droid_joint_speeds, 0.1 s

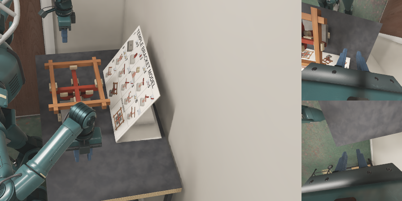R joints 98 84 -73 120 -76 111 -50, 330 -372 1071, 0 0 -100, 100 -1 0, 28. L joints 127 60 -104 125 -63 96 63, 335 229 1084, -2 0 -100, 2 100 0, 28. Torso joints 381. Base. Camera 233 -1152 2200, 24 64 -73, 96 -24 11

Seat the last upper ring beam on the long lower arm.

[0.00, 0.00, 0.00, 0.00, 0.00, 0.00, 0.00, 0.74, -0.05, 0.27, -0.02, 0.03, -0.14, 0.09, -0.21, 0.74, 0.000, 0.000, 0.000, 0.00]
